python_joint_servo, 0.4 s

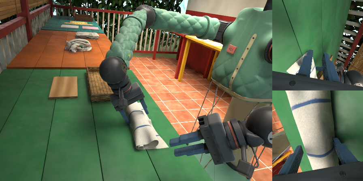R joints 97 1 -110 69 -50 86 -28, 761 205 834, -49 2 -87, 87 -3 -49, 68. L joints 66 85 -74 118 80 -27 -85, 744 454 904, 72 -43 -54, 47 -28 84, 22. Torso joints 554. Camera 986 750 1226, -32 -84 -44, -95 31 11
right.servo_j([1.689, 0.026, -1.928, 1.200, -0.869, 1.509, -0.495])
right.gripper.move(0.068)
left.servo_j([1.149, 1.485, -1.286, 2.064, 1.389, -0.468, -1.477])
left.gripper.move(0.022)
torso.move(0.554)

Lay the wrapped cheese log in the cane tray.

right.servo_j([1.691, 0.027, -1.928, 1.204, -0.872, 1.505, -0.493])
right.gripper.move(0.060)
